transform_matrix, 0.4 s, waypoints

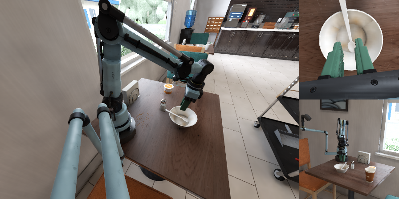R 329 -51 861, -13 10 -99, 61 79 0, 24. Camera 30 -359 1218, 27 73 -62, 94 -34 0
matrix: -0.782 0.609 -0.133 0.329 0.600 0.793 0.103 -0.051 0.168 0.001 -0.986 0.861; gripper: 0.024

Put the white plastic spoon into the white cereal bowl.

matrix: -0.793 0.609 0.001 0.333 0.609 0.793 -0.001 -0.053 -0.002 0.000 -1.000 0.896
